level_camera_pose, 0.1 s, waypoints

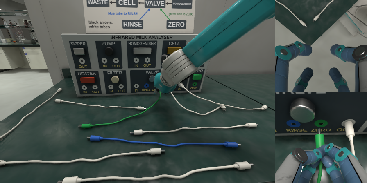R 98 208 464, -5 63 78, 74 55 -40, 0, tips 0 -2 121, 6 0 124, 0 8 122, -9 0 122. L -318 -70 137, 0 100 0, 100 0 8, 40, tips 0 27 123, 27 0 123, 0 -27 123, -27 0 123. Base. Head -5 26. Camera 271, 0 44 90, 100 0 0
R525552366495563578574555460000t500500500i500500500m500500500r500500500 L421483284500600500600500508040t500500500i500500500m500500500r500500500 B500500500 E500500

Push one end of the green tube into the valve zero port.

R525553367494563577574555461000t500519485i467500472m500471476r528500477 L421483284500600500600500508041 E499500
